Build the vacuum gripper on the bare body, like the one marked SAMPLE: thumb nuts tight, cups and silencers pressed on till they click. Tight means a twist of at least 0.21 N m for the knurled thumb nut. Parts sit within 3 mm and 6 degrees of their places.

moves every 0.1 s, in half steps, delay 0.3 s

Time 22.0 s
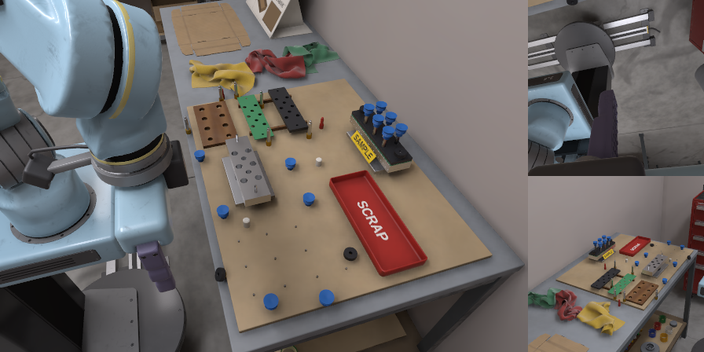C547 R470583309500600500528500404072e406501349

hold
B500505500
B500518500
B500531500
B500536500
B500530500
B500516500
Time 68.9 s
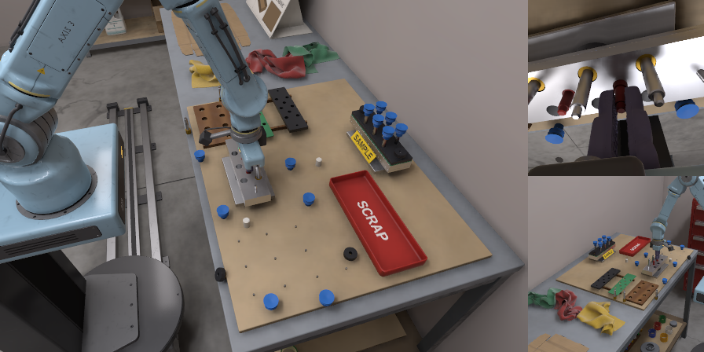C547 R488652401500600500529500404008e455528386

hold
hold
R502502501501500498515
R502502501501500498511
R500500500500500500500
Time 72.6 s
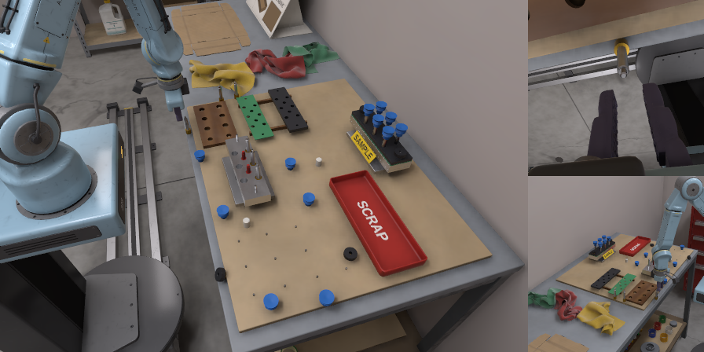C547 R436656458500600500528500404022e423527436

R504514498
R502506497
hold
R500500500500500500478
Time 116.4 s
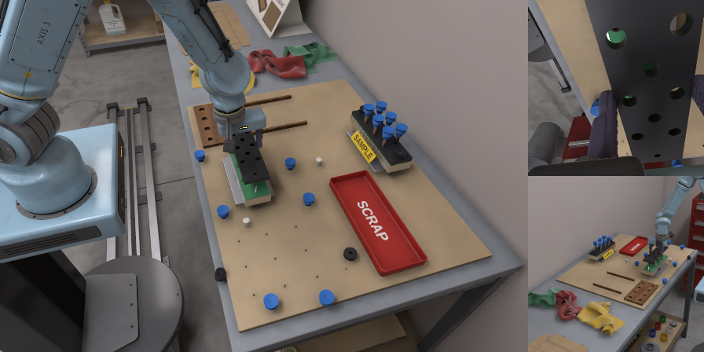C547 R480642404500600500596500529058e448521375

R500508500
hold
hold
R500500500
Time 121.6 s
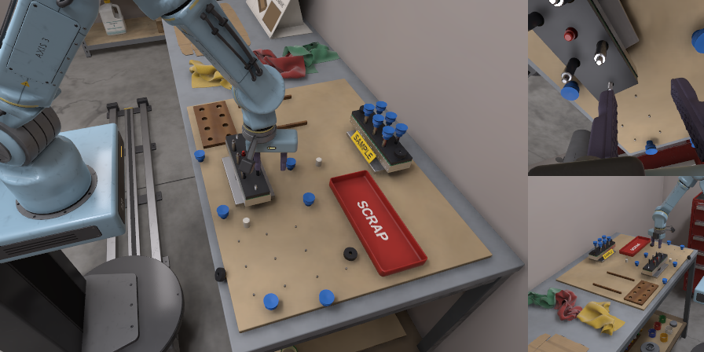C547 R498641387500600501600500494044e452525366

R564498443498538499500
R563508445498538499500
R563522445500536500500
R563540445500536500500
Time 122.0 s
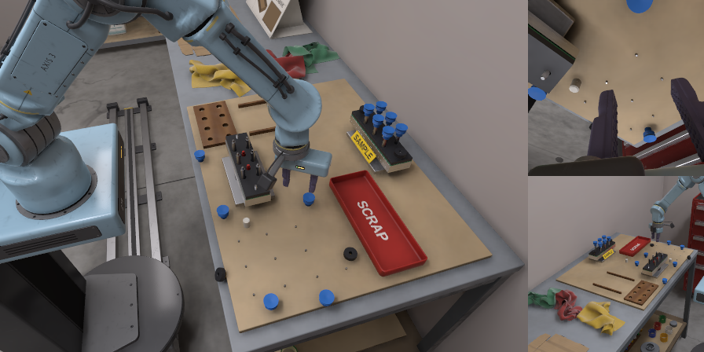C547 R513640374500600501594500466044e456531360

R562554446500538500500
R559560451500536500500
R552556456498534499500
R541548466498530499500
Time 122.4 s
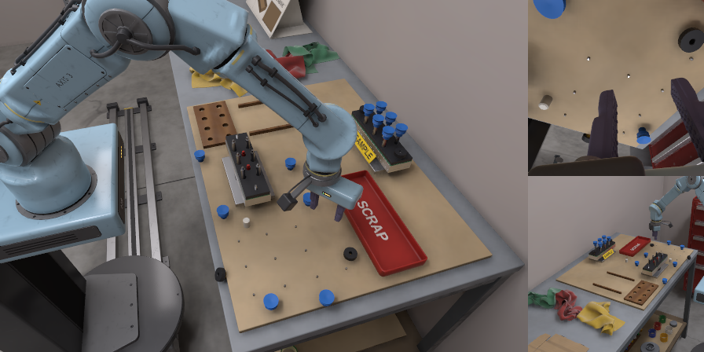C547 R527646362500600500581501441044e464540356

R530538476499524497500
R518532485501512498500
R508530491500504500500
R502518497
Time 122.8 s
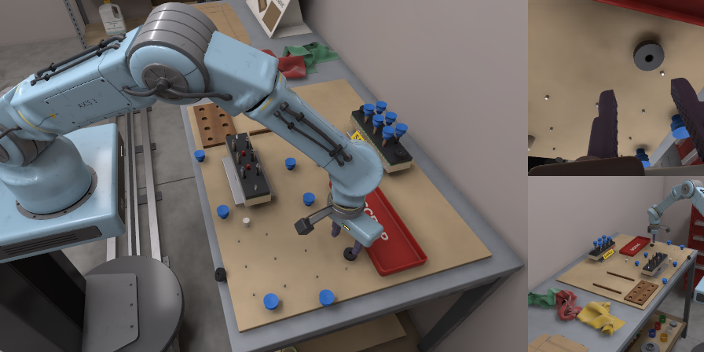C547 R537657353500600500564500423044e473555354

hold
hold
hold
R506508501500500500496
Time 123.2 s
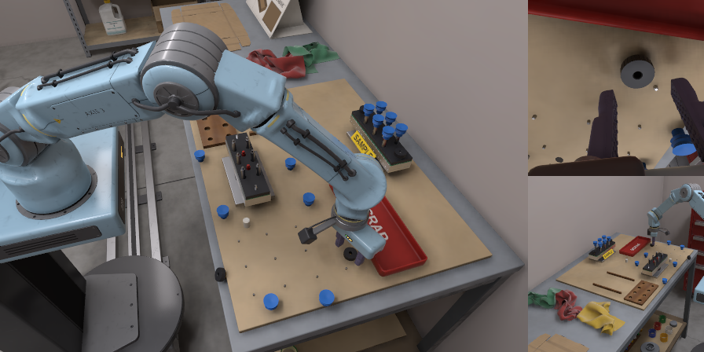C547 R539662352500600500561500421044e475560353

R511518504
R511522504
R511518502
R507512497
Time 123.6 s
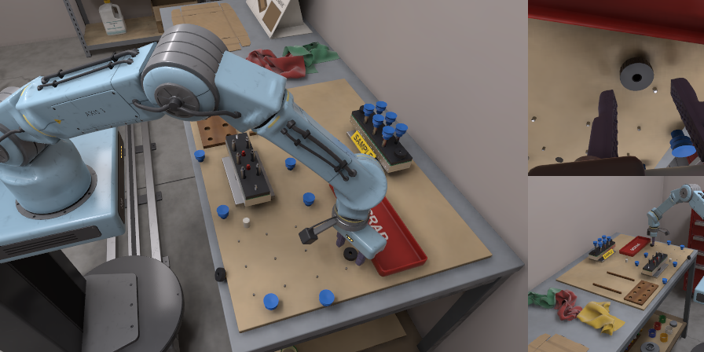C547 R540663352500600500561500421041e475561354

R504512498
hold
hold
R500500500500500500482
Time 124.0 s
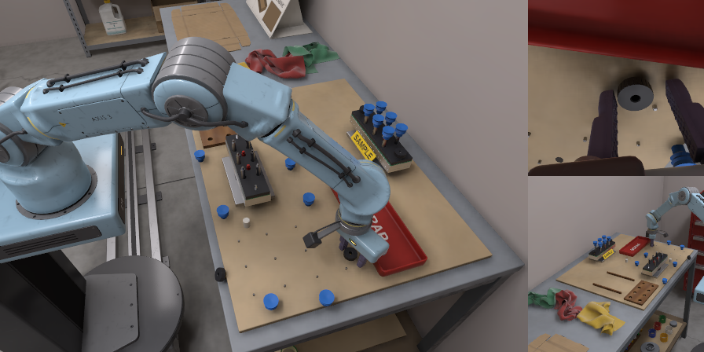C547 R542667352500600500561500421040e477565354

hold
hold
hold
hold
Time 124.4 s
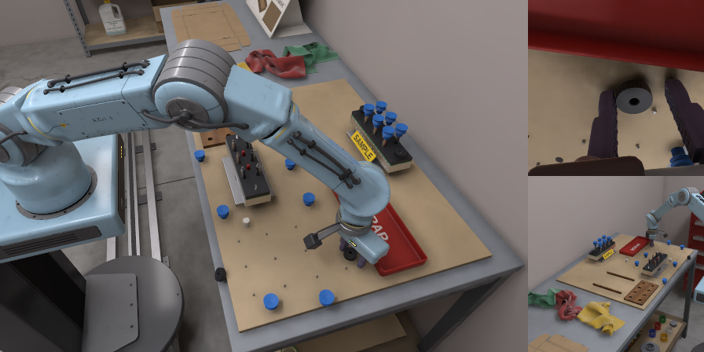C547 R542667352500600500561500421035e477566354

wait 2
R500498500500500500490
hold
R500500500
R500498500
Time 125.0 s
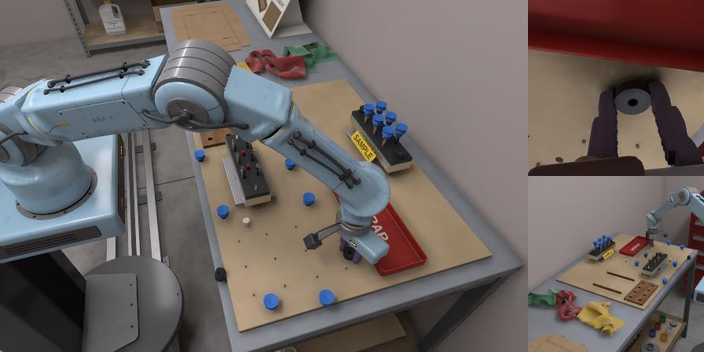C547 R542667352500600500561500421026e478566354

R497486501
R492474505500498500500
R478472513500488500500
R465476519500478500500
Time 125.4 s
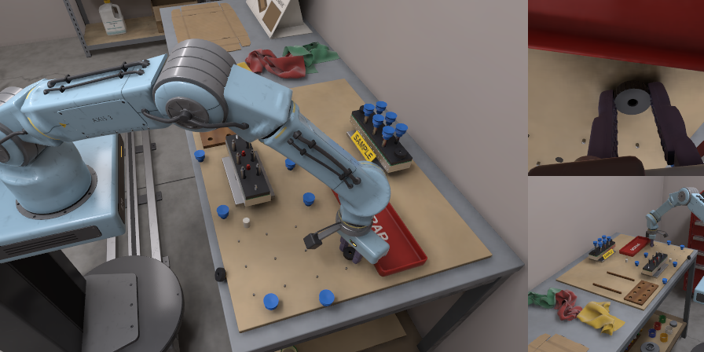C547 R542667352500600500561500421026e477566354

R454476526500470500500
R445476530500466500500
R443474534500464500500
R442472535500462500500
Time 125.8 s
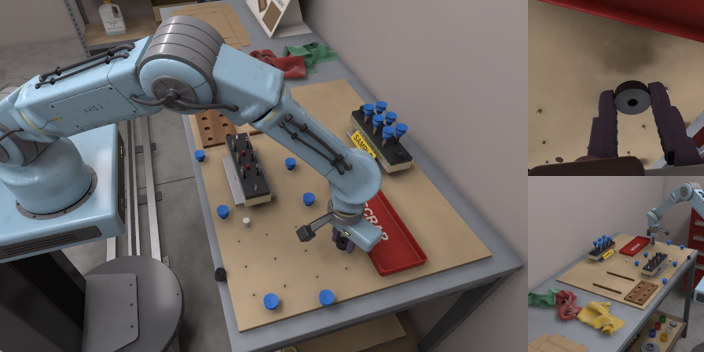C547 R536661355500600500570500428026e474559354

R441474537500462500500
R439474536502464501500
R440474534501464503500
R443476534499462502500
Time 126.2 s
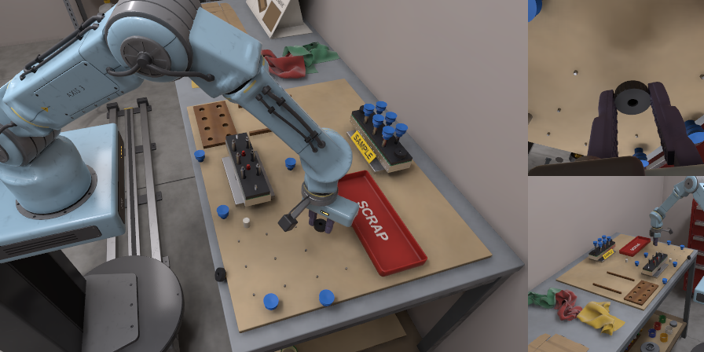C547 R524655362501600500587499451026e468547355

R441476537500462500500
R440474539500464500500
R440472539500464500500
R443472538500462500500
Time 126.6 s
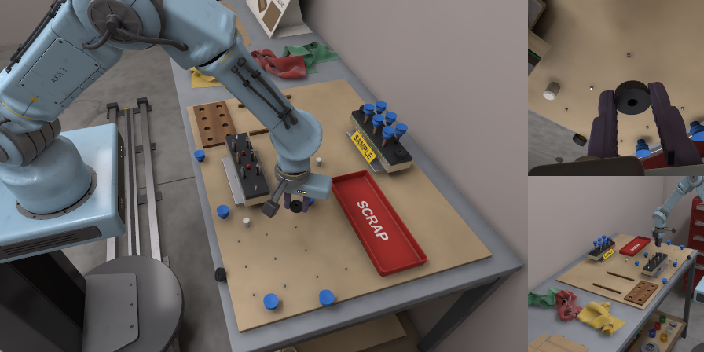C547 R511650370500600500597500477026e461537357

R446474533502466501500
R450478529502470501500
R461482523500474500500
R472490516499480502500
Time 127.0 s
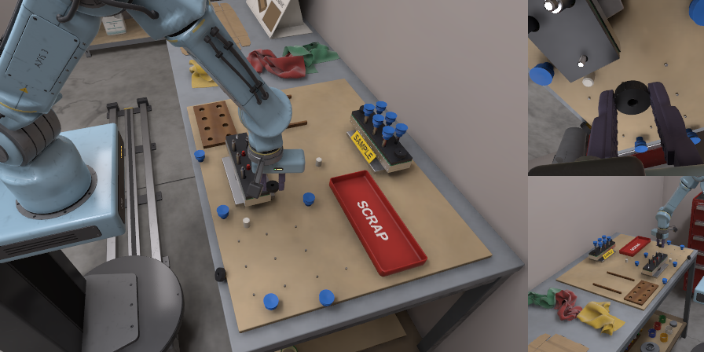C547 R498644378501600500600499504026e454528360

R485504510
R493514503
R497512501500500500500
Re502504492
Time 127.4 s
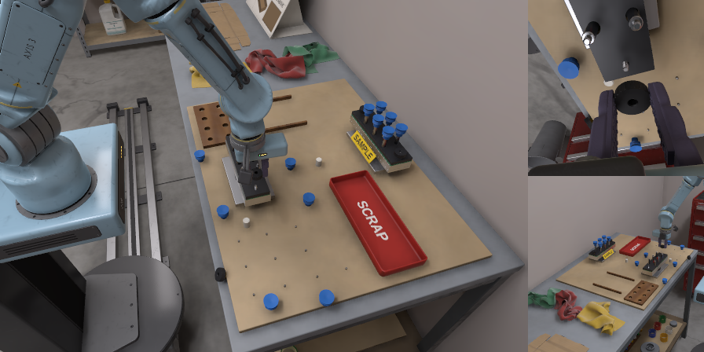C547 R491641382500600500598500520026e449523361

hold
hold
R500502500
R500506500
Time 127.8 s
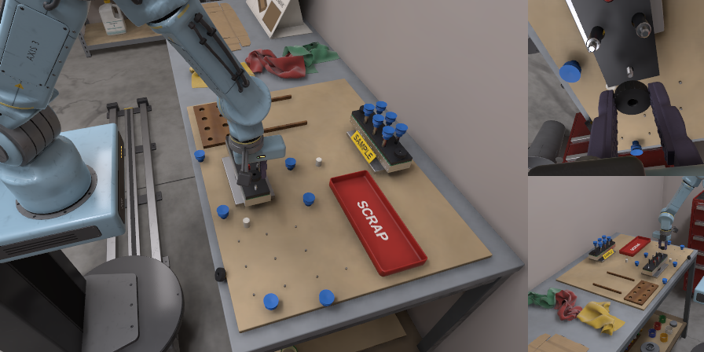C547 R490643383500600500598500521026e450524361

R502510501
R503510499
R501512498
R501512498
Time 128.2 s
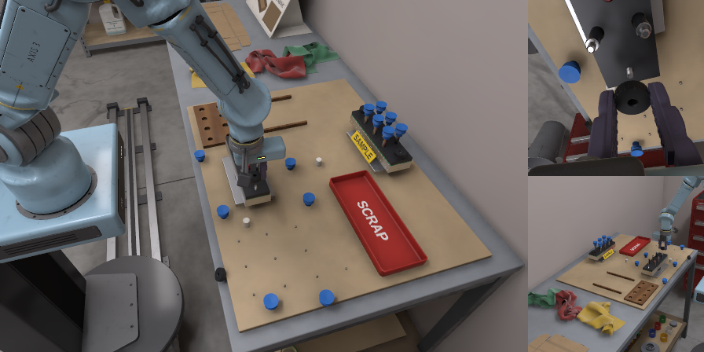C547 R490644383500600500598500521026e450525361

R502512501
R502512501
R500510500
R498510499
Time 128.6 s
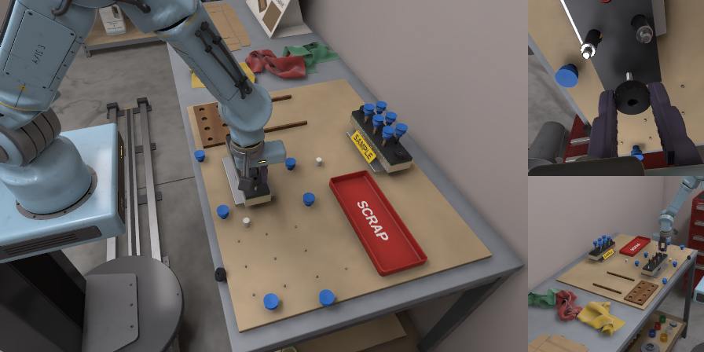C547 R490646383500600500598500521026e452526361

R498512499
R500512500
R500514500
R501514498500500500500
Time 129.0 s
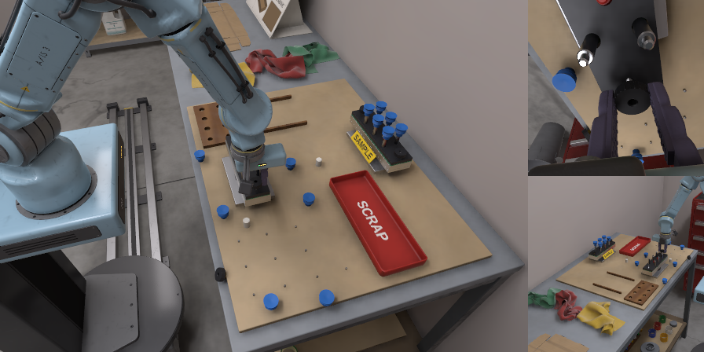C547 R490649383500600500598500521026e454527362

hold
R501500498
hold
hold
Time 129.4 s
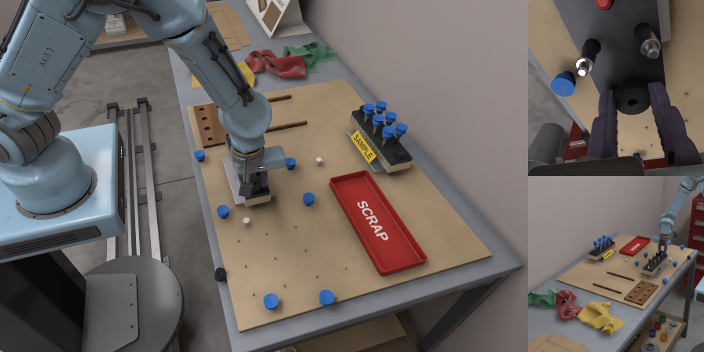C547 R490650383500600500598500522026e455529362

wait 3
R501502503500530500500
R500504507500564500500
R501504510500590500500
R503504511500610500500
R506504510500618500500
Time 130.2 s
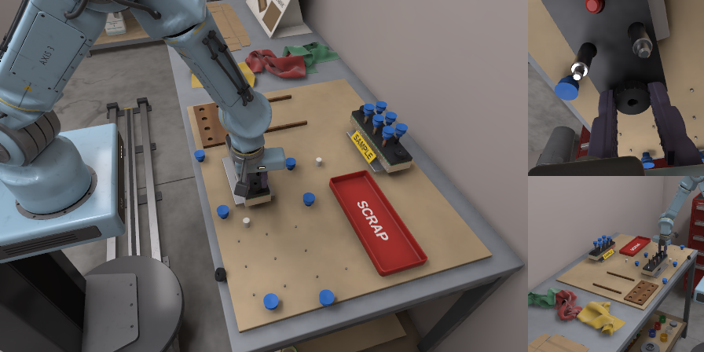C547 R490650383500600500600500507026e455528363

R508504510500622500500
R510504506500620500500
R512504503500622500500
R513504501500618500500
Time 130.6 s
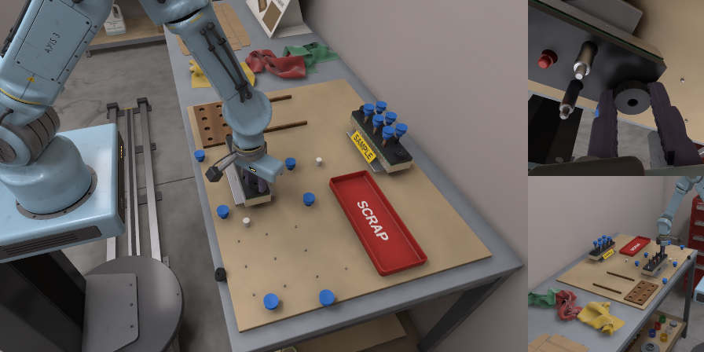C547 R491650386500600500575500433026e455527372

R514504497500620500500
R513504494500620500500
R514504492499622502500
R511504490500618500500
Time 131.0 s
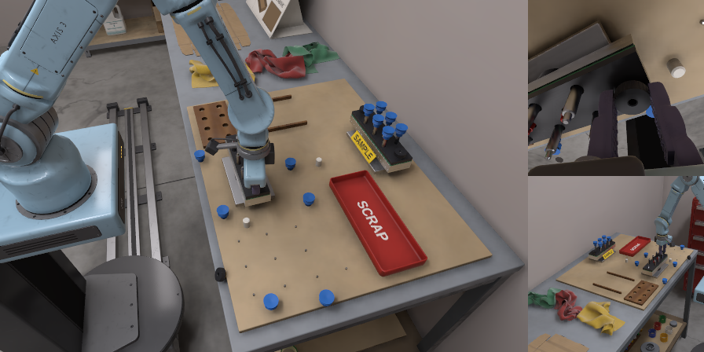C547 R493650387500600500505500400026e455527382

R508504486500622500500
R506506485500620500500
R505506484500618500500
R502506485499620502500
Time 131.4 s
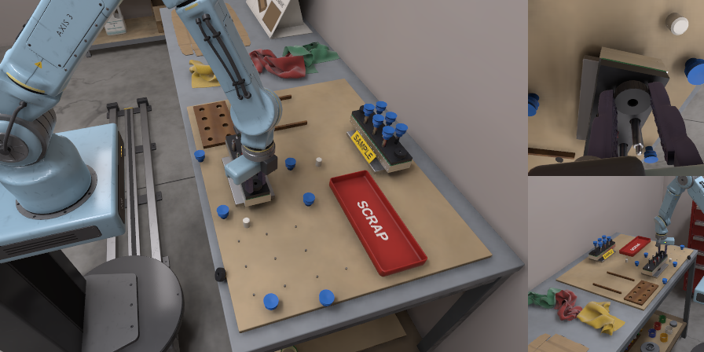C547 R496650385500600500418500442026e455529391

R499506486500618500500
R498504487500602500500
R497504489500580500500
R499504495500544500500
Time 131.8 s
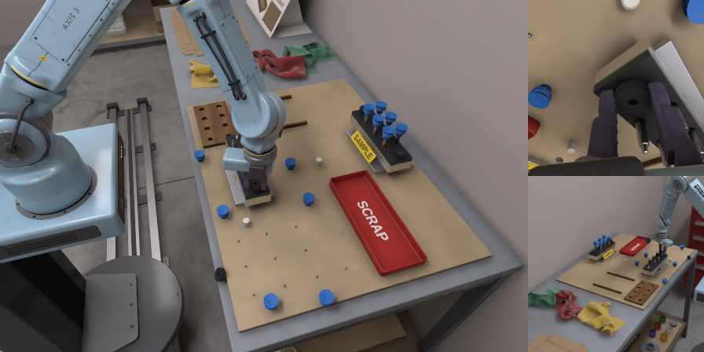C547 R497651383500600500401500515026e455531400

hold
hold
R500500500
hold
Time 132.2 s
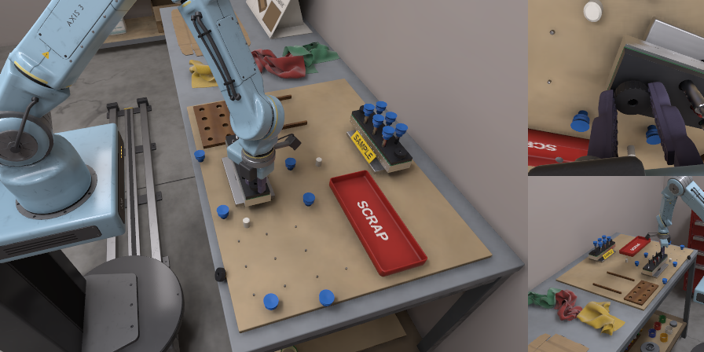C547 R496651381500600500426500567026e455533406

hold
hold
R500500500500500500515
R500500500500500500510
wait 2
R500500500500498500500
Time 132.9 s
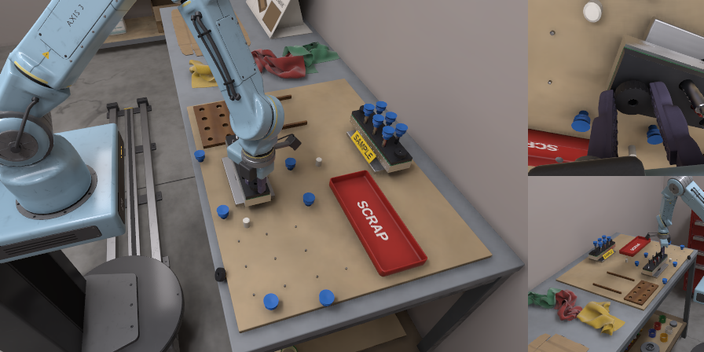C547 R496651381500600500426500567027e455533406

R504500500500476500500
R509500501500448500500
R510500506500418500500
R506500513500394500500
R501500517500384500500
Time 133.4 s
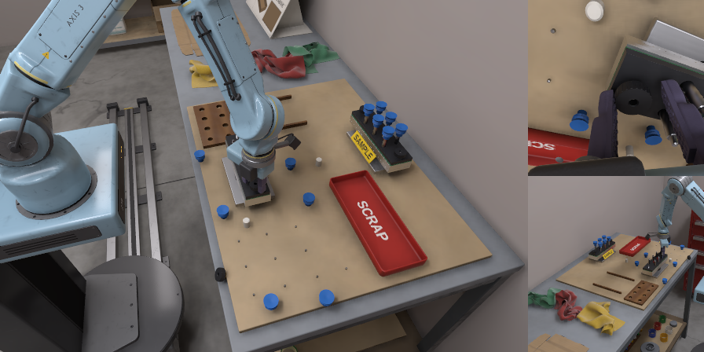C547 R496651381500600500421500562036e455533406

R499500518500384500500
R495500516500382500500
R492500514500384500500
R487500513500382500500
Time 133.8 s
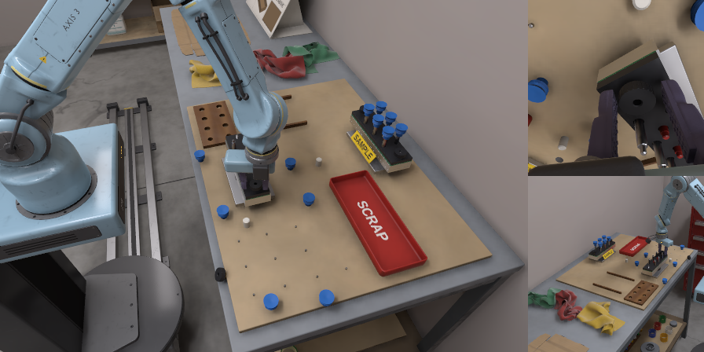C547 R497651383500600500400500495036e456531398

R487500511500386500500
R484498507500384500500
R483500501500384500500
R482500499500386500500
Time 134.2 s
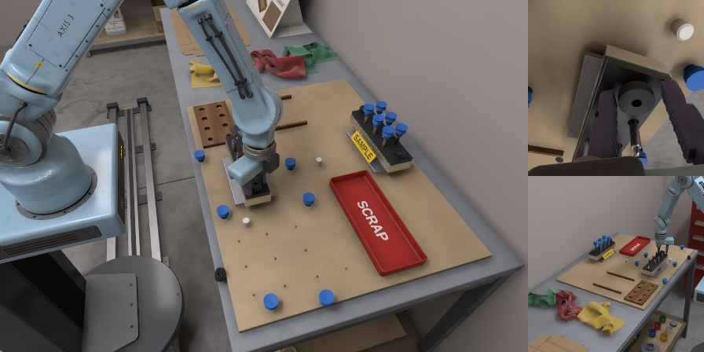C547 R496651387500600500442500419036e455529390

R484500495500384500500
R486500492500384500500
R488500488500384500500
R491500488500386500500
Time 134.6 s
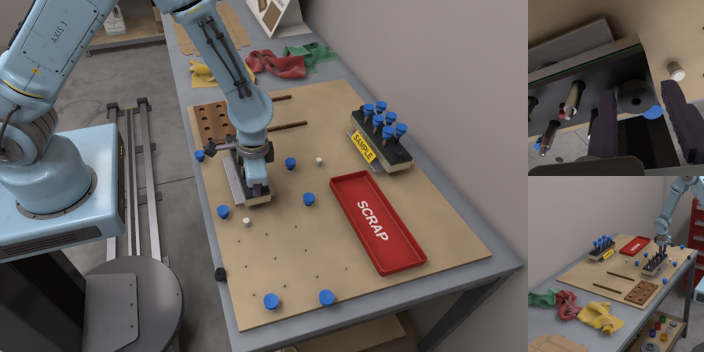C547 R492651387500600500525500403036e455527381

R493500484500382500500
R498500485502382501500
R500502484502384501500
R505502487500400500500
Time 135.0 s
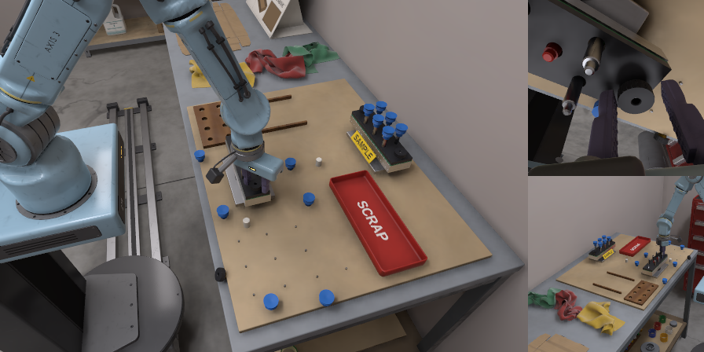C547 R490650386500600500585500448036e454527372

R508500491500420500486
R505498496500452500500
R501500498
hold
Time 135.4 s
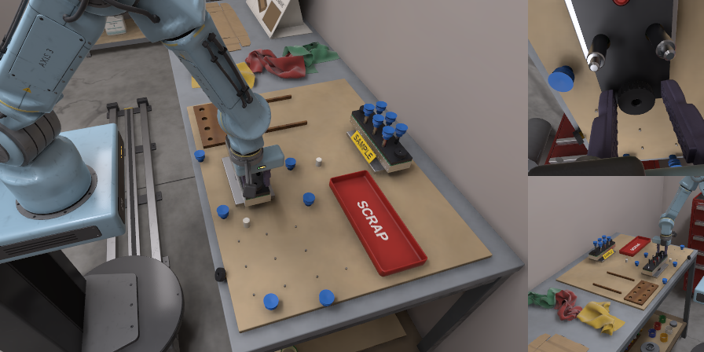C547 R489651382500600500595500532036e455529361

R500500500
hold
R500500500500500500490
hold
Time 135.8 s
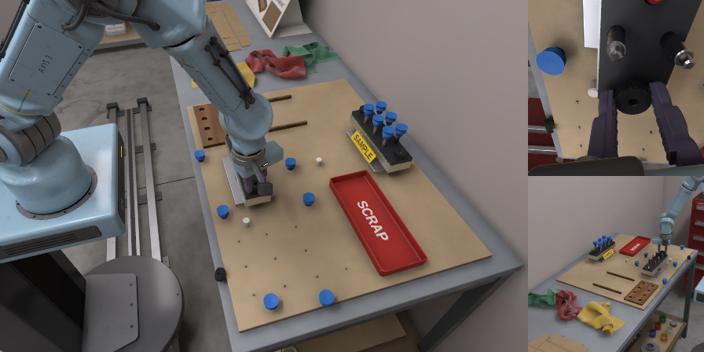C547 R490651382500600500581500558027e455530358

R500500500500502500500
R499500502500524500500
R499500506500554500500
R497500510500582500500
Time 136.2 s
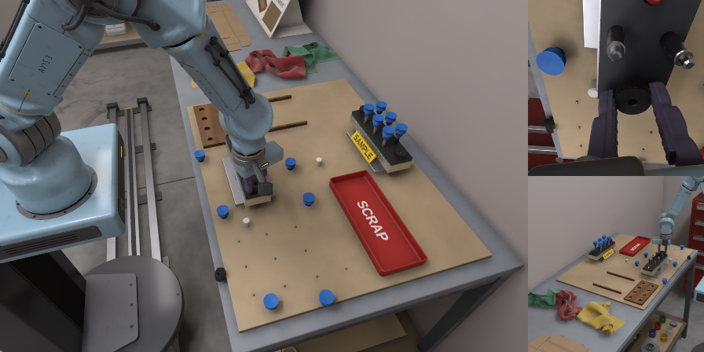C547 R491651382500600500582500558027e455530358

R498500511500602500500
R502500513500614500500
R503500514500618500500
R507502511500616500500
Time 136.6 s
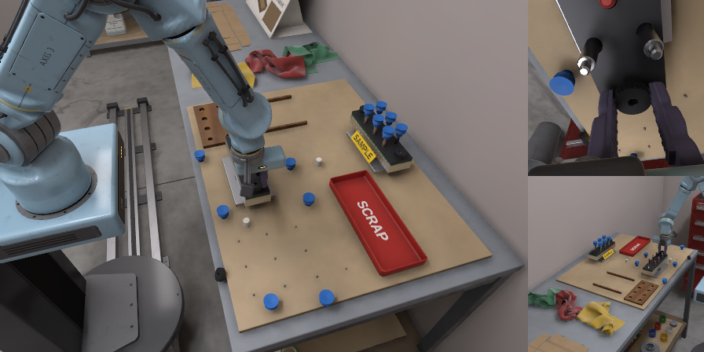C547 R490651383500600500599500515027e455529363

R510502511500616500500
R512502507500616500500
R514502504500618500500
R515502502500616500500
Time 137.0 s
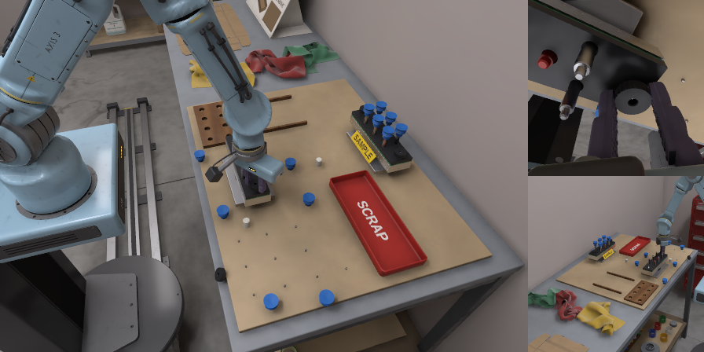C547 R491651386500600500574500433027e455527373

R514502499500618500500
R514502497500618500500
R513502494500616500500
R512502491500616500500
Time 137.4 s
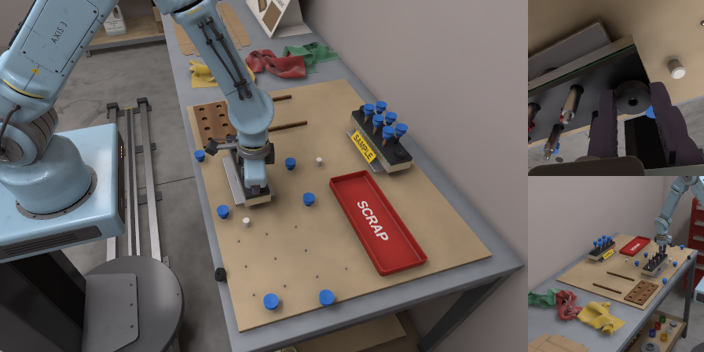C547 R494651387500600500495500400027e455527382

R510502487500618500500
R508502486500616500500
R504502486500614500500
R502502485500616500500
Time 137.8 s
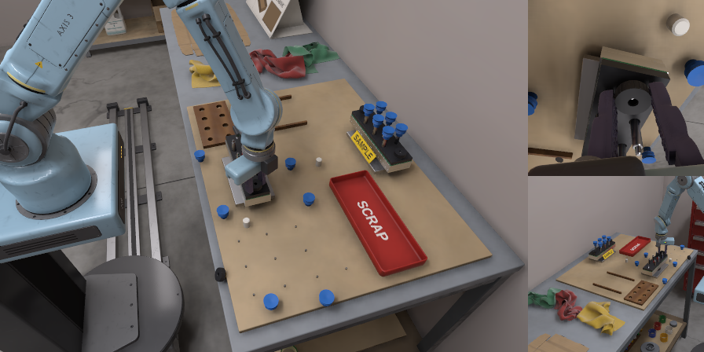C547 R496651385500600500420500441027e455529391

R499502486500614500500
R497502489500600500500e500512531
R498502492500578500500
R499502495500550500500
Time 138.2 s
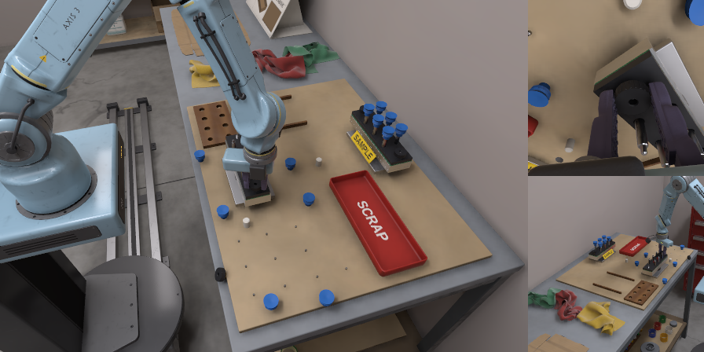C547 R497651383500600500401500513027e455531400

R501502498500520500500
hold
hold
R500500500500500500500
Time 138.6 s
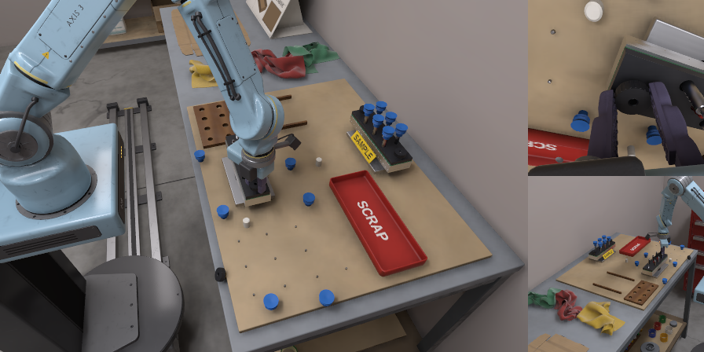C547 R496651381500600500426500567027e455533406

hold
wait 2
R500500500500498500515
R500500500500498500509
hold
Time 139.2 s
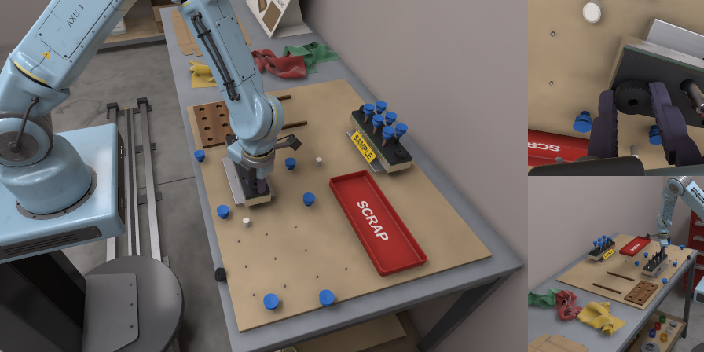C547 R496651381500600500427500569027e455533407

hold
R502500501500492500500
R505500503500466500500
R507500504500438500500
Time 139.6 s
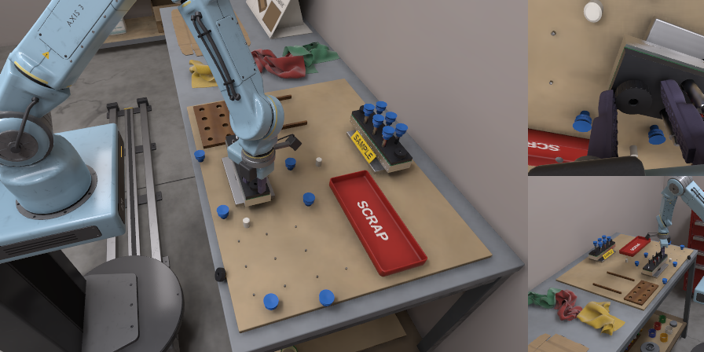C547 R496651381500600500427500568036e455533406

R508500507500410500500
R506500513500392500500
R502500515500386500500
R497500517499382502500
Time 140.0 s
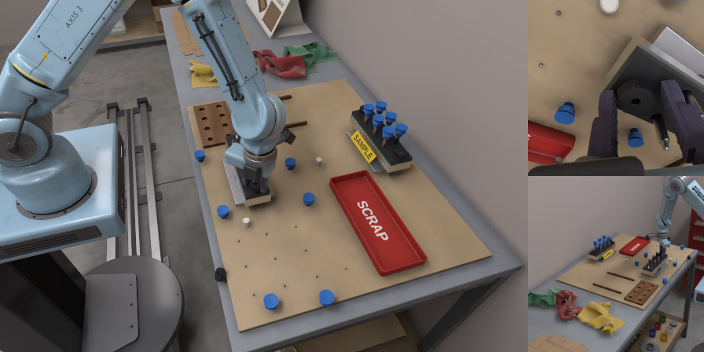C547 R497651382500600500412500548036e455533404

R494500515500382500500
R492500514500382500500
R487500511500384500500
R485500510500384500500
